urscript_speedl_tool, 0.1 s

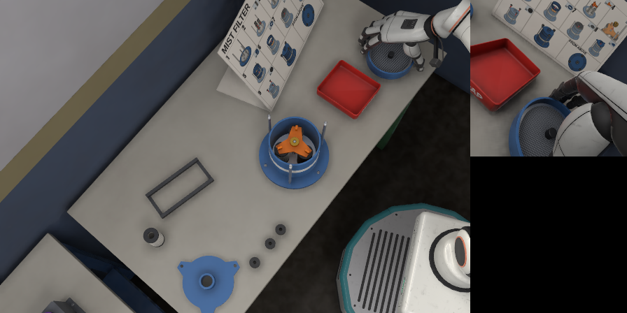R 346 1413 776, 0 100 0, -89 0 46, 136, tips 19 -27 170, 30 146 177, 6 159 176, -19 156 171, -39 152 143. Camera 2308, -9 95 31, 100 9 0

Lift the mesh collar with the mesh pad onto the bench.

speedl(in_tool([0.001, 0.005, -0.024, 0.00, 0.00, 0.00]), a=5)
rq_move(0)
set_thumb([0.000, 0.000, 0.000])
set_index([0.000, 0.046, -0.011])
set_middle([0.000, 0.000, 0.000])
set_ring([0.000, 0.000, 0.000])
set_little([0.000, 0.000, 0.000])
